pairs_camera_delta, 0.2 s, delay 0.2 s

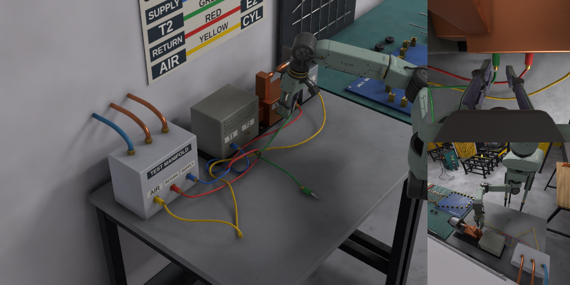R 237 -109 2084, -12 69 71, 68 -47 57, 29. Base. Camera 2048, -4 -80 -60

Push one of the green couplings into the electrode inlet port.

position x=+27 y=-4 z=-58 rotation rx=+0.0 ry=+17.2 rz=+12.3 grip=-1 | base forward=+0 left=+0 turn_left=+0.0
